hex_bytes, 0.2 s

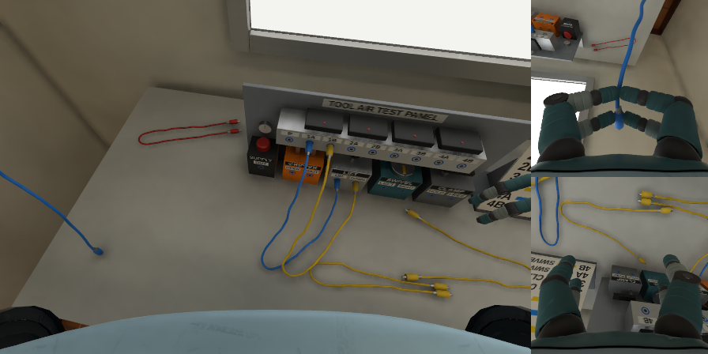R 449 426 184, 0 100 0, -100 0 0, 112, tips 19 -66 131, 19 66 131, -19 66 131, -19 -66 131. L -278 92 253, 1 86 52, -100 0 2, 0, tips 19 6 107, 19 -7 107, -19 -12 107, -19 11 107. Base. Head 0 60. Camera 617, 0 86 51, 100 0 0

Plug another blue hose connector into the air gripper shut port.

80080080080080080000080080080080080080080080080080080080092363E9A882A926861FFC800800800800800800800800800800800800800800800800800
